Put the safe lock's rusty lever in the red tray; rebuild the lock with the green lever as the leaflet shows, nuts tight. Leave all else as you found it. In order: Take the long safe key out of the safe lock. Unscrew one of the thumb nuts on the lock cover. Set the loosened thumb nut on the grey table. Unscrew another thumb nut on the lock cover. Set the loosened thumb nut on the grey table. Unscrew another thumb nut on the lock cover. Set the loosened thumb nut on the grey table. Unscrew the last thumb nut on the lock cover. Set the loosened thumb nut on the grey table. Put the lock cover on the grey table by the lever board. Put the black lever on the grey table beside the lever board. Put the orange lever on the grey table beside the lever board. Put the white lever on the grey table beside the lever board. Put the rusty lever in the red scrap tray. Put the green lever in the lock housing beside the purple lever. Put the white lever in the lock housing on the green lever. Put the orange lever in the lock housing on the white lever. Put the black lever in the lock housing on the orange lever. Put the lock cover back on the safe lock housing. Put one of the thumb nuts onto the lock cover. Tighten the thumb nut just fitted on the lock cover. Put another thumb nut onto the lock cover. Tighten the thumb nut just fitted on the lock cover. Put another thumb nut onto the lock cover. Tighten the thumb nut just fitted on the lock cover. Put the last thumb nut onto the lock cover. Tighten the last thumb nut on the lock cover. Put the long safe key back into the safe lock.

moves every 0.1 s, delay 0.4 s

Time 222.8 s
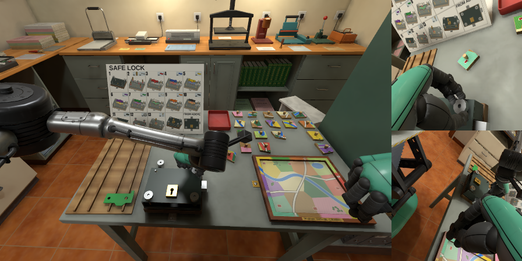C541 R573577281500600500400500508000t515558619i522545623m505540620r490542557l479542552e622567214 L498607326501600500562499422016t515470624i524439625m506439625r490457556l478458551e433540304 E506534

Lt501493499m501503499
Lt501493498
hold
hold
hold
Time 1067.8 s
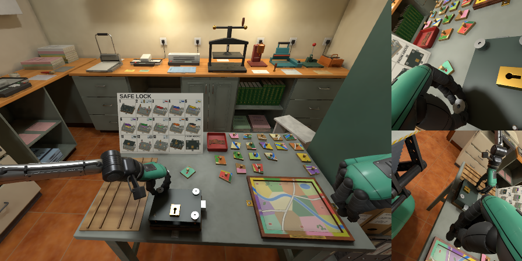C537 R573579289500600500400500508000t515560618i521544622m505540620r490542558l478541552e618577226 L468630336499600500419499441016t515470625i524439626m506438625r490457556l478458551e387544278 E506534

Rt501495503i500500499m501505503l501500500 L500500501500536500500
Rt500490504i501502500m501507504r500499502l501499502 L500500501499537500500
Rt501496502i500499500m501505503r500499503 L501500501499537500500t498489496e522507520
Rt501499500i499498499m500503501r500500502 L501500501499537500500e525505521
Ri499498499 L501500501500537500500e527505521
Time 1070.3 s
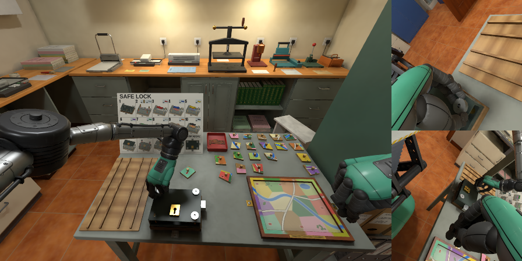C537 R573579289500600500400500508000t515559618i523545624m505541620r490542559l479540554e617577226 L468630336500600500551500586020t514471624i524436626m506436625r490457556l478458551e430548305 E506534

Rt501502499i499497499m500501502 Li500495500r500502507l501502505
Rt502504498i499496498m500501501 Ll500500504
Rt502502499i499497498m500502501r499500499l500501499 Li500501500r500499503l500500502
Rt501499500i500498499m500503501 Lm501500500r500500502l500500502
Rt502503499i499497499m500501501 Lr500500502l501501502
Rt502506497i499495498m500499500r500501499 Ll500500502
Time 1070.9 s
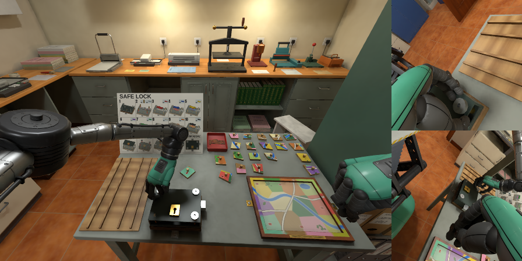C537 R573579289500600500400500508000t515559618i522545623m505540620r490542559l479540553e617577226 L468630336500600500551500586034t515477624i524428626m506428626r490459562l479461555e430548305 E506534

Rt502504498i499496498m500500501l500500499 Lr500501501l500500502
Rt501499501i499499500m500503502 Ll500500501
Rt501498501i499500500r500500501l500500501
Rt501497502m501504502
Rt501496502i500499499r500499501l501499501
Rt501498501i500498499r500499501
Rt501497501i500499500l500499501
hold
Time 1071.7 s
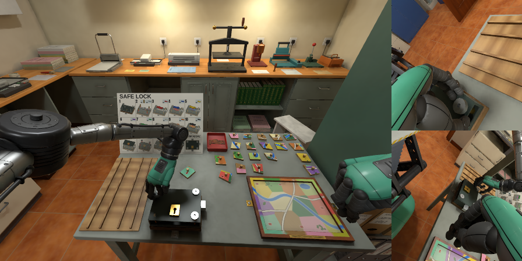C537 R573579289500600500400500508000t515560618i522545624m505540620r490543558l478541552e617577226 L468630336500600500551500586034t515477624i524429625m507428626r490460566l479461560e430548305 E506534

hold
L500499500500494500500
L500499500500486500500
L500500500500472500500
L500500499501460500500e483505495
L500500500501453499500e476503492
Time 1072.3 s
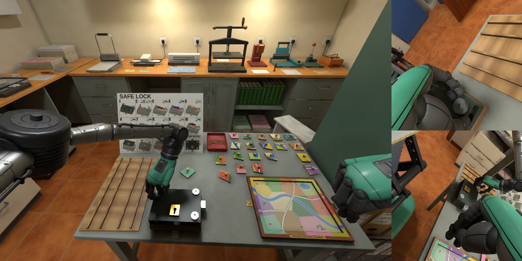C537 R573579289500600500400500508000t516559618i523545624m505541620r490542559l478540554e617577226 L468630336500600500548500588034t515477624i524429625m507428626r490460566l479461560e429548305 E506534

L499500500500452499500e471503489
L499500500500451499500e467502487
L500500499500451499500e463500483
Rt501500500i498497498m500503501 L500499500500451499500e461499480
Rt501501500i498497499m500502502 L500499500500452499500e461497477
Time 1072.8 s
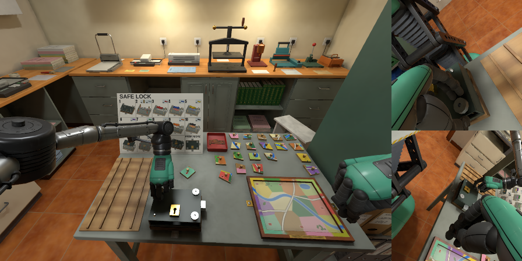C537 R573579289500600500400500508000t516559618i523545624m505541620r490542559l478540554e617578225 L468630336500600501480499598034t515477624i524429625m507428626r490460566l479461560e420550302 E506534

Rt501503499i498497498m500501501 L500500500500452499500e463496475
Rt502506497i498495498m500500501r500501499l501501499 L500499500501451499500e465493473
Rt501499500i499498499m500503502 L500500499501451499500e468491473
Rt501501499i499498499m500503501 L500499499501452499500e474488476
Rt502503499i498497499m501501501 L500499499500458499500e482486483
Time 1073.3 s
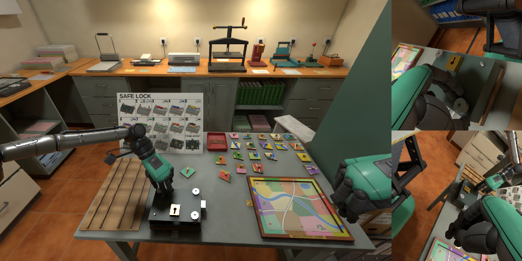C537 R573579289500600500400500508000t515557619i523546624m505541621r490542559l478540554e617577226 L468630336499600500412499547034t515477624i524429625m507428626r490460566l479461560e401549291 E506534

Rt502506497i498494497m500499499 L500499500500466499500e490484490
Rt502505498i498495498r500500499l500500499 L501501499501471500500
Rt502502499i498497499m500502502 L501499499501473500500e494492494
Rt502502499i498497499m500501501 L501500498500473499500e493506491
Rt502501499i499497498 L501500499500472499500e491518487
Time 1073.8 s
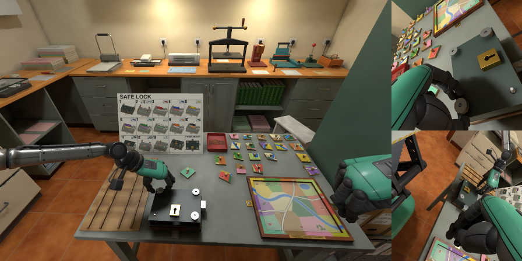C537 R573580289500600499400500508000t515558619i524546624m505541620r490542558l478541553e617578226 L467630336499600499405499470034t515477624i524429625m507428625r490460566l478461560e390543281 E506534

Rt502502499i498495498l501500501 L500499500500471500500e493522487
L499500500500465501500e497527490
Rt503506497i497494497m500499500l501500500 L499499502500457500500
Rt502500500i499497499m501501501 L500500502501452500500
Ri499498499 L501499501501451500500
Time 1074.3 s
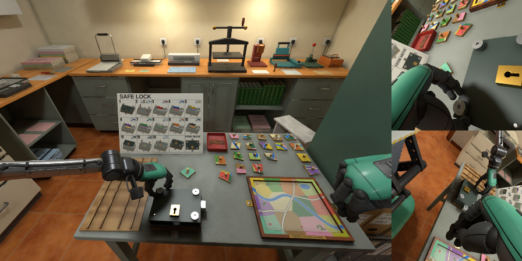C537 R573579289500600500400500508000t514560618i523545623m505541620r490542558l478541552e617577226 L468630336500600499431499428034t515477624i524429625m507428626r490460566l478461560e387546276 E506534

L501499500501451500500
Rt500495502i500500499m500505502r500500501l500500501 L501500500500451501500e530520524
Ri500500499 L500501500499451501500e535518526
Rt501500500i499498499m500503502 L500500499499452501500t500499500i500501500m500502500e536514526
Rt502508496i498494498m500498500 L500500498499461501500t500496500i500502500m499502500e530512520
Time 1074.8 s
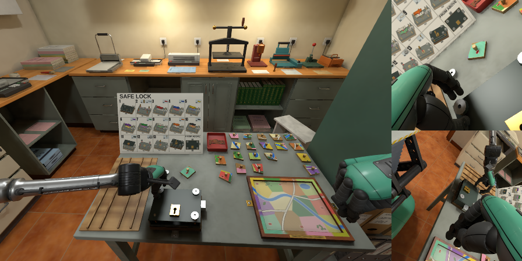C537 R573579289500600500400500508000t516560618i522545623m505540620r490542557l479541552e617577226 L467630336501600500507500400034t515477624i524429625m507428626r490460566l479461560e392558280 E506534

Rr500500499l500500499 L501499499499473501500t500499500i500501500e522509512
Rt501501500i499497499m500502501 L500500499499485501500
Rt500493503i501501500m501506503
Rr500500501l500500501
Rt501498501i500498499m500504502 Lt500499500i500501500m501502500
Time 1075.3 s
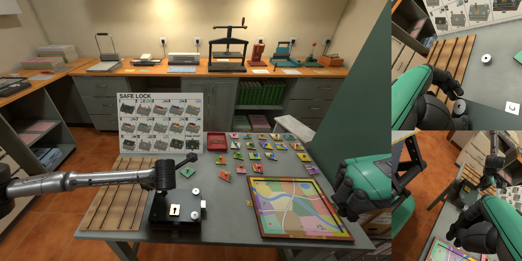C537 R573579289500600500400500508000t515560618i522544623m505540620r490542558l479541553e617577225 L468629335501600500573499431030t515475624i524430625m506430626r490460566l479461560e406565290 E506534

Rt501501499i499497498m500502501 Lt500496500i500505500m501505500
Rt501502499m500501501 Lm500505500
Rt502504498i498496498m500500501r500500499l500500499 L500499500t500496500i500505500m500506500
Rt502507496i498495498m500499499 Lt500496500i500505500m500506500
Rt502504498i499496499m501500500r500500498l500500498 Lt500496500i500505500m500503500
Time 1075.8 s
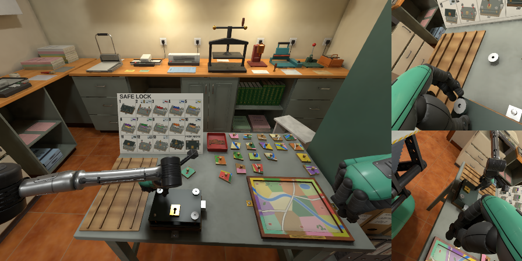C537 R573579289500600500400500508000t516560618i522544623m505541620r490542558l478541553e617577226 L468630335501600500576499435028t515475624i524432625m507432626r490460566l479461560e408566290 E506534

Rt502502499i499497499m500501501 Lt500501500i500505500m500500499
Rt501498502i500499500m500504503r499500500l501500500 Lt500496499i500502499m500504498
Rt499493503i500501500m500506503r500500502l500500501 Lt501490497i499503498m500507497r500499498l500500498
Rt501496502i500499499m500504502l500500502 Lt501489497i499503498r500500497l501500497
Li499504499r500500497
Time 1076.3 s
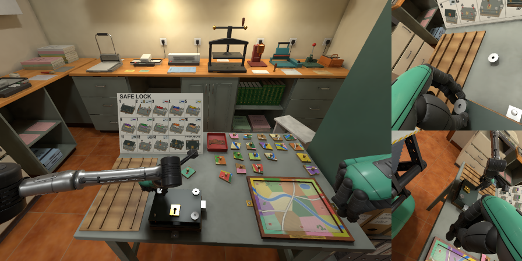C537 R573579289500600500400500508000t517560617i522545623m505540620r490542557l478541552e617577226 L468630335501600500576500435019t515472625i524438626m507437626r490460566l479461560e408566290 E506534

Rt502503498i498496498m500501500 Lm499507498r500500497l501499497
Rt502504498i498496498m501500500r500500499l500500499 L500500500500502500500i499505499r500500497
Rt502505497i499495498m500499500 L500500500500508500500l500500498
Rt502503499m500500501r500500498 L500500500500516500500r500499497l500500498
Rt500498501i500499500m500503502r500500499 L500500500500526500500
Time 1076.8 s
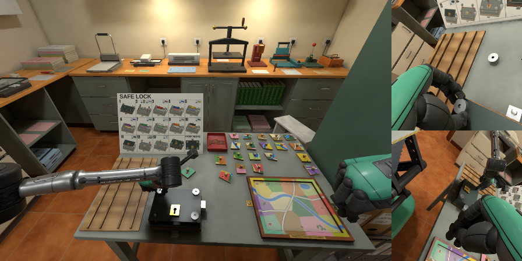C537 R573579289500600500400500508000t515560618i522544623m505541620r490542559l478541553e617577226 L468630335501600500576499435017t515470624i524438625m507437626r490460562l479461556e408566290 E506534

Rm500504502r499500500 L500500500500533500500t499490498m500506498r500499497l500499498
Rt500496502i499500500r500500501l501500501 L500500500500536500500e475484485
Rt501499501i499498499m500502502 L500501500500536500500e475483484
Rt501501500i499497498m500502501 L500501500500536499500t499489497r500499499l500499499e476485482
Rt501500500i499497499 L500500499500536499500t499487496i499505498m500507497e478486482
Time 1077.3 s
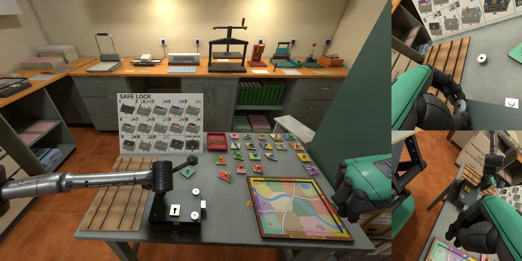C537 R573579289500600500400500508000t516560618i523545623m505541620r490542557l478541552e617577226 L467630335500600500548500412017t516470624i523439625m506438626r490459558l479460553e401562287 E506534

Rt501498501i499499500m500503502 L500500499501536500500t500486495r500499499l500499499e481486483
Rt501500500i499498499m500502501 L500500500500536500500t500486496i499506498m500508497r500499499
Rt501498501 L500500500499536499500
L500501500500537499500t499487496
Rt502501500i499497499m500501501 L500500500500537499500
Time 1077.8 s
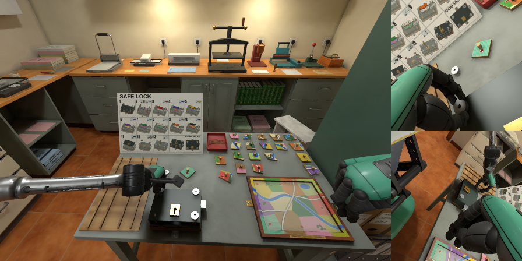C537 R573579289500600500400500508000t515560618i523545624m505541620r490542558l479541553e617577226 L468630336499600500484500401017t516470624i523439625m506438626r490458557l478458551e390554278 E506534

Rt502502499i499497499l500500499 L500500500500536500500e501483505
Rt502501500m500502501 L499500500500533500500e504484509
Rt501497501i499498499m501503502 L499500500500531500500
Rl500500501 L500501501500532500500
Rl500500501 L500500501500534500500
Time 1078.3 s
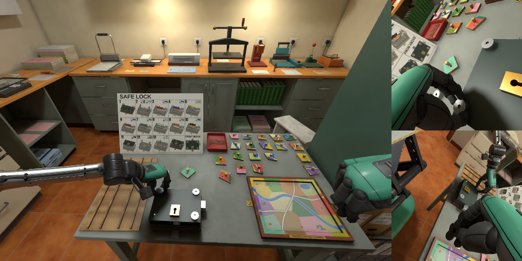C537 R573580289500600500400500508000t515561618i522545623m505541620r490542558l479541553e617578226 L468630336499600500426499432016t515470624i523439625m506438626r490457556l478458551e386548276 E506534

L500500500500536500500
Rm500503502 L500500500500537500500
L500500500499537500500
Rt501499501 L500500501499537500500e521507520
Rt501500500i499497499m500502501 L500500501500537500500e524504522
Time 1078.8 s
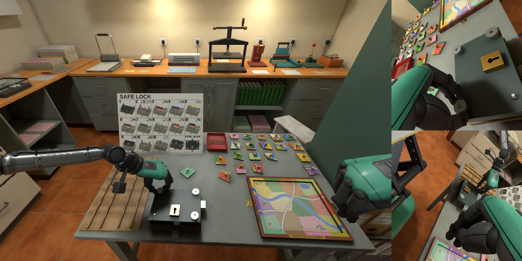C537 R573579289500600500400500508000t516560618i522545623m505540620r490542558l479541553e617578226 L468630336499600501401500485016t516470624i523439625m506438626r490457556l478458551e390548281 E506534

L500500501500537501500
Rt501499501i499498499m500503502 L500500501500537501500
Rm500503502 L500500501499537501500
L500500501499537501500t497487496e531502519
Rt502498501 L500500501500537501500e531499518
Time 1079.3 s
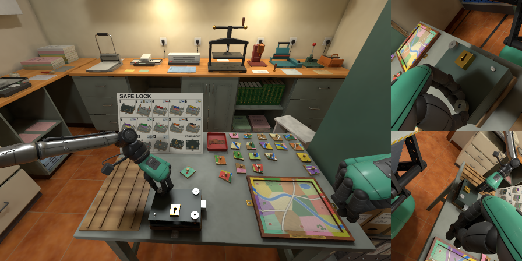C537 R573579289500600500400500508000t515560618i522545624m505540620r490542558l479541553e617577226 L468630336501600501413500549016t516470624i524439625m506438626r490457556l478458551e401551291 E506534

L500500501500537501500
L500500501500538501500
Rt502499501 L501500500500538502500e528495512
L501499501501537502500e525492511
L500499501500537501500e522494508
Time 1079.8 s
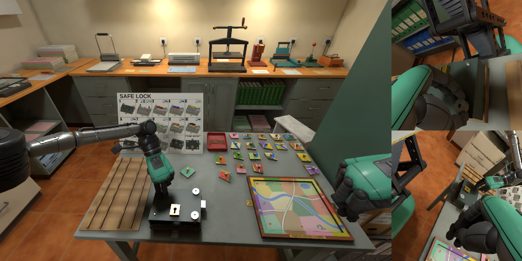C537 R573579289500600500400500508000t515560618i522545623m505540620r490542558l479541553e617577226 L468630336501600501462500592016t516469624i524438625m506438626r490457556l478458551e415552299 E506534

Rt501497501m501504502 L500499501500537501500e518495506
Ri500499499r500500501 L501500500500532501500e514495504
L501500500501525501500t498489497
Rt501499500i499497499m500502501 L501500500501516501500t499494498i500503499m500504498
Rt501502499i499497499m500501501r500500499 Lt500500499i500499500m500499500
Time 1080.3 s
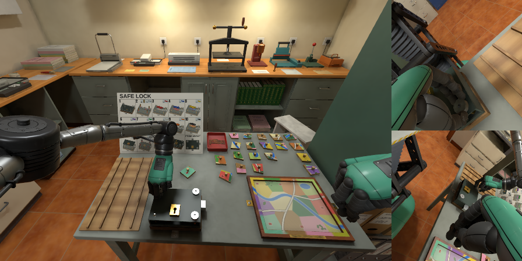C537 R573579289500600500400500508000t515560618i522545623m505541620r490542558l479541553e617577226 L468630336502600500528499596016t515469624i524438625m506437626r490457556l478458551e427549304 E506534

Ri499496499l500500499 L501500500500502501500t500501500
Ri499497498 Lt500501500i500498500m500498500
Rt501498501i499498499m500503502 L500500500t500502500i500498500m500498500
Ri499499499 Lt500503500i500497500m500497500
Rt501500500i499498499m500502501 Lt500507501i499493500m500493500r500502503l500501501
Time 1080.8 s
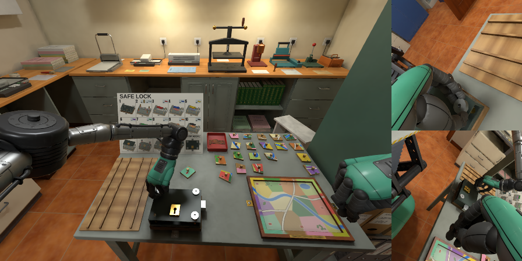C537 R573579289500600500400500508000t515560617i522545623m505540620r490542558l479541553e617577226 L468630336501600501550499586019t515470623i524437625m506436626r490457556l478458551e429548305 E506534

Rt502501500i499497499 Lt500505501i500494500m500494499r500502506l501502505
Rt502503499i499496499m500501501 Lm500497499r500502506l500501504
Rt502501500i499497499m500502501 Lr500500503l501502504
Rt501497502i500498499m501504502 Lr500500502l501502503
Rt501495502i500499499m501505502r500500501l500500501 Lr500500502
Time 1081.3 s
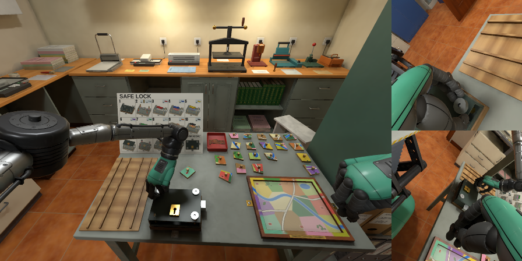C537 R573579289500600500400500508000t515560617i522544623m505540620r490542558l479541552e617577226 L468630336501600501551499586032t515476624i524430625m506429626r490459559l478459553e429548305 E506534

Rt501496502m501504502 Ll500500502
Rt500497501i499498499 Lr500500502
Rt501500500i499497499m500502502 Lr500500502
Ll500499501
hold
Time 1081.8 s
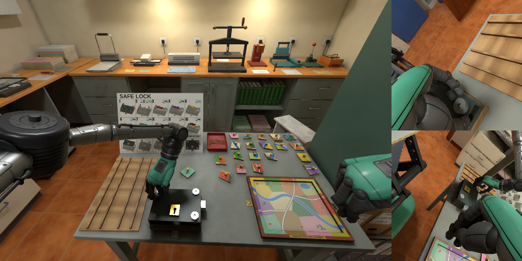C537 R573579289500600500400500508000t516560618i523545623m505541620r490542559l479541553e617577226 L468630336501600501551499586034t515477625i524429625m506428625r490460564l479462558e429548305 E506534

Rt501498501i499498499m500503502
Rt501497501
Rt501498501
Rt501500500i499497499m500502501
Rt501501500r500500499
Rt501500500l500500499
Rt501499501i499498499
Rt501498501m501503502
Rl500500501
Rt501497501i499498499r500500501
Rt500496502i499499499m500504502
hold
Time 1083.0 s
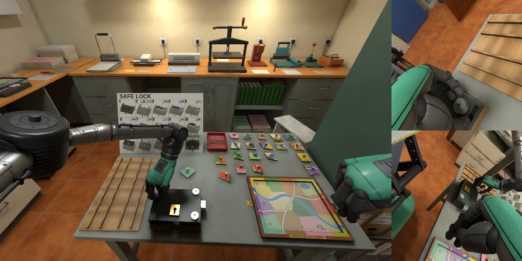C537 R573579289500600500400500508000t515560618i523545624m505540620r490542558l478541552e617577226 L468630336501600501551499586034t515477625i524429625m506428625r490460566l479461559e429548305 E506534

Rt501500501i499498499m500503502
Rt502503498i499496498m500501500
Rt502502499i499497499m500502501r500500499l500500499
Rt501500500
Rt502503498i499496498m500500501
Rt502501499i499496498m500501501
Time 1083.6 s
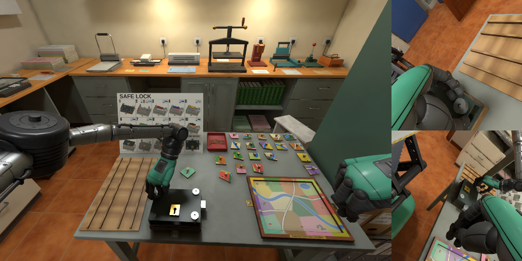C537 R573579289500600500400500508000t515561617i522544623m505541620r490542559l478541553e617577226 L468630336501600501551499586034t515477625i524429625m506428625r490460566l479461559e429548305 E506534

Rt502501500m500502501
Rt502502499m500501500
Rt502503499r500500499
Rt502502499m500501501
hold
hold
Rt502501499
hold
Rt502502499
Rt502504498i499496498
Rm500501500l500500499
Rt502503499r500501500
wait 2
Rt502502499i499498499m500501501
Rt502501499
hold
L500499500500497500500
Rt502503498i498496498m501500500 L500499500500489500500
Rt502504498m500499500 L500500500500478500500
Rt501503499m500500501 L499500500500466500500
Rt501500500i499498499m500502501 L499500500500459500500e482504494
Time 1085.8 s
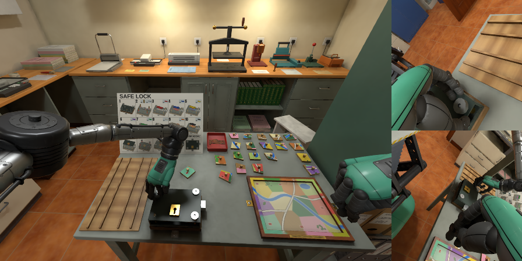C537 R573579289500600500400500508000t515561617i522544623m505541620r490543557l478541552e617577226 L468630336501600501550499586034t515477625i524429625m506428625r490460566l479461559e429548305 E506534

Rt502501500i500497499 L499500500500455500500e477502492
Rt502500500i500498499l501500501 L500500500500455499500e472501489
Rt502502499i499496498m500501501 L500500500500455499500e468501486
Rt501500500i499497499m500501501 L500500500500454499500e465500483
Rt501502499i499497499 L500499500500454499500e463499480
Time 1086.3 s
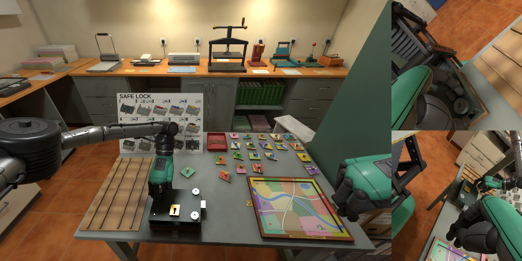C537 R573579289500600500400500508000t515561617i522544623m505540620r490543557l478541552e617577225 L468630336500600501499499600034t515477625i524429625m506428625r490460566l479461559e422551302 E506534

Rt501501500 L500499499500455499500e463497478
Rt501499501i499498499m500502502r500499500 L500500499500455499500e464496476
Rt501498501 L500499499500454499500e467494474
Rt501497502i499499500m501503502r500499501 L500498500501454499500e470491474
Rt501498501i498497499m501502501 L499499500501456499500e475489477
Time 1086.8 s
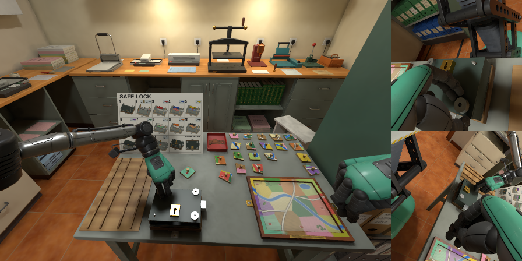C537 R573579289500600500400500508000t515561617i523544623m505541620r490543557l479541552e617578226 L468630336499600501425499567034t515477625i524429625m506428625r490460566l479461559e405550293 E506534

Rt500495503i499499500m501504502l500500501 L499501499501458500500
Rt500491504i500501500m501506503r500500502 L500500499501461500500
Rt501494502i499499499m501505503l500499502 L501499499500465499500
Rt500491504i500501500m501507504r500499503l500499502 L501499499500469499500e493495492
Rt501496501i500499499m500504502r500499501 L501499499500470499500e493507490
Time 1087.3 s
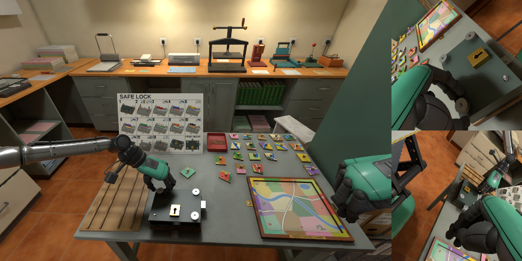C537 R573579289500600499400500508000t516560618i522546624m505541620r490542558l479541553e617578226 L467630337499600500400499491034t515477625i524429625m506428625r490460566l479461559e391546282 E506534

Rt501499500i499498499m500503502l501500500 L501500499500468500500e493519488
Rt501500500r500501499l500501499 L500500500500465500500e496522490
Rt502505497i498496498m500501500r500501498l500501498 L500500501501467500500t501497500i500501500m500501500
Rt502504498r500501498 L500499501501474500500t501492498i499503499m500503499r500500499l500500499
Ri499496498r499501498l500500498 L500500501501483500500t500499500i500501500m500501500r499500500l500501500
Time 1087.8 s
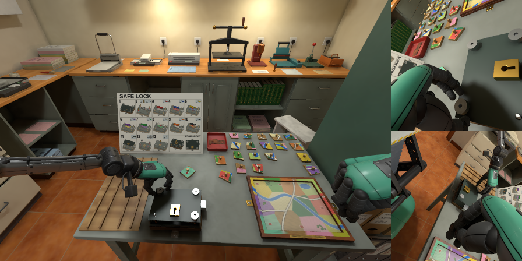C537 R573579289500600500400500508000t515559618i522545623m505541620r490541561l479540555e617577226 L467630336500600499423499436034t515477625i524429625m506428625r490460566l479461559e386546276 E506534

Rt503506497i499495498m500500501r499501498 L500500500500492500500t500502500
Rl500501499 Lt500504501r500500501l500500501
Rt502504498i499496498r500500498l500501499
Rt502500500i500498499m500502501r500500499 Lt500496500i500505500m500505500
Lt500494500
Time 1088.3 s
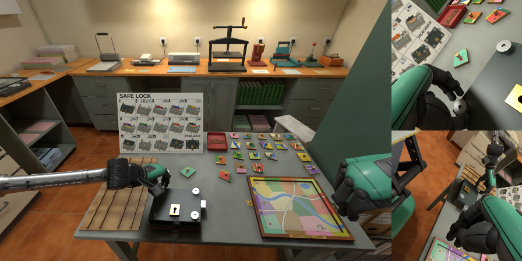C537 R573579289500600500400500508000t515560617i521544622m505540619r490542558l479541553e617577226 L467630336500600500459500409028t515473624i524430625m506430625r490460565l479461559e387552275 E506534

Rt502501499i500497499r500500501l500499501 Li500505500m500505500
Rt502503499i499497499m500501501 Lt500495500i500505500m500505500
Lt500501500i500505500m500505500
Rt502502499m500501501 Li500505500m500505500
Rt501498501i499499499m501503502 Lt500498500i500501500m500501500
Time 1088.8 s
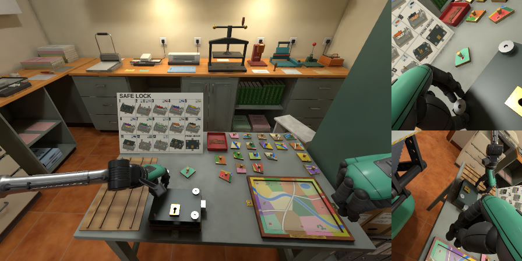C537 R573579289500600500400500508000t515560618i522544623m505540620r490543557l478542552e617577226 L467630336500600500460500408022t515472625i524435625m506435625r490460566l479461560e387552275 E506534

L500500500t501487497i499503499m500504498r500500499l500500499
Ri500498499 Lt502478493i498507497m500507496r500500497l500500497
Rm500503502r500499501 Lt502473490i498511496m499511495l501500497
Ri500499500l501500501 Lt502475491r500500497
Rt501497501m500504502 Li498511496r500500497l501499497
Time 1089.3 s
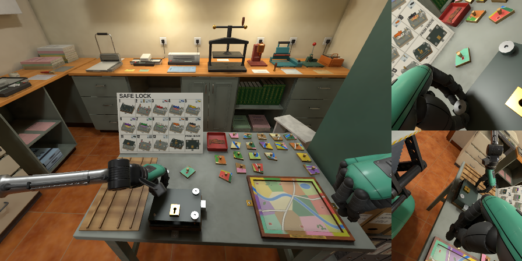C537 R573579289500600500400500508000t515560618i522544623m505540620r490543558l478541552e617577226 L467630336500600500460500408018t515472625i524439626m506438626r490460566l479461560e387552275 E506534

Rt501498501 Lm500511495
Rt501499500i499498499m500503501 Lr500500497l500500498
Rt501502499i499497498m500502501 Lr500500497l500500498
Rt502503499i499496498m500501501
Rt502505497i498496498m500500501r500501499l500500499 L500499501500505500500r500499497l500499498
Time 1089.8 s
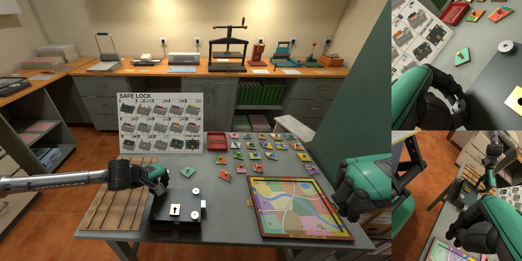C537 R573579289500600500400500508000t515559618i523545623m505541620r490542559l479541553e617577226 L467630336500600500460500408015t515469624i524439625m505439625r490460561l479460555e387552275 E506534

Rt502504498r500501498 L500499501500511500500
Rt501501500i499498499m500502501r500501499 L500500500500518500500
Rt502501500i500497499m500502501 L500500500500523500500m500510496r500499499l500499499
Rt502501500i500498499 L500500500500526500500
Rt502499500m500503501 L500500500500527500500t501478492m500509496r499499499
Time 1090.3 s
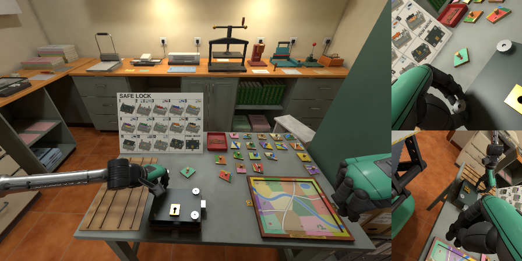C537 R573579289500600500400500508000t515561617i521544623m505540620r490542558l479541552e617577226 L467630336500600500453500412015t516470624i524439625m506439625r490459557l479459552e386551275 E506534

Rt501498501i499499500m501503502 L500500500500527500500t501476491i498511496m500510495r499499499
Rt502501499i499498499m500501501 L500500500500527500500r499498499
Ri499497498 L500500500500527500500m500510496
Rt501498501i500498499m500503502 L500500500500527500500r500499500e507500509
Rt502503499i499497499m500501501 L500500500500527500500
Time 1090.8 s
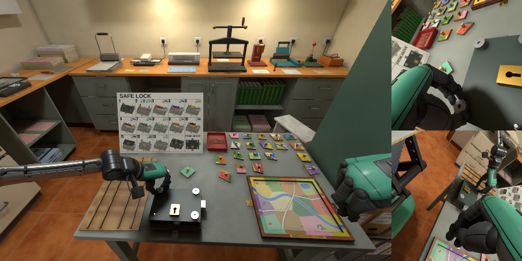C537 R573579289500600500400500508000t515560618i522544623m505541620r490543558l479541552e617577226 L468630336499600500419499441015t516469624i524439625m506439625r490458556l478458551e386547276 E506534

Rt502504498m500501500 L500500500500528500500
Rt501500500i499498499m500502501 L500499500500528500500
Rt502499501m500503502 L500499500500527500500
Rt502501499i499497498m500502501 L500499500500527500500
L500499500500527500500
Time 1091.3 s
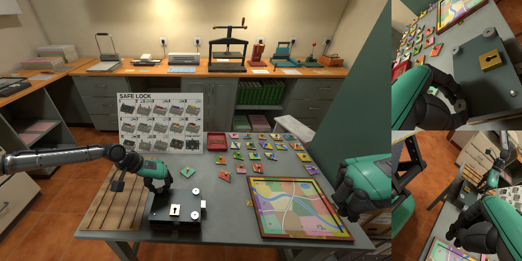C537 R573579289500600500400500508000t515560618i522544623m505540620r490543558l479541552e617577226 L468630336499600500401500487015t516469624i524439625m506439625r490457556l478458551e390548281 E506534

Rt502502499m500501501 L501500500500527500500e518503516
Rt503506497i499495498m500499500 L501500500500527501500e520501517
Rr500500499l500501499 L500499500500528501500e521502516
Rt502503499i499497499m500501500 L500499499500528501500t498477492i498512496e521503515
Rt502499500i499499499m500502501 L500500499500527501500e521502515
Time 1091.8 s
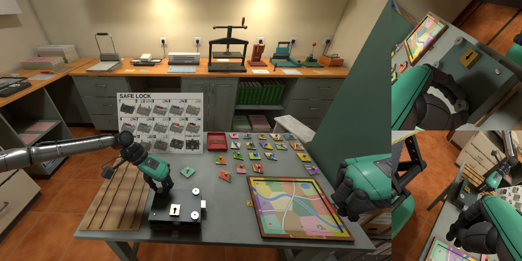C537 R573579289500600500400500508000t515560617i521543622m505540620r490543558l479541552e618577226 L468630336501600501406500535015t516469624i524439625m506439625r490457556l478458551e397552287 E506534

Rt502499500i499499499l500500501 L500500499500527501500
Rt502501499i499497499m500501501r500500501 L500499500500527501500
Rt502506497i499495498m500499499r500500501 L500499500500527501500
Rr500500499l500500499 L500500500500527501500
Rt502503499i499497499m500501501l500500499 L500500499500527501500e522498511
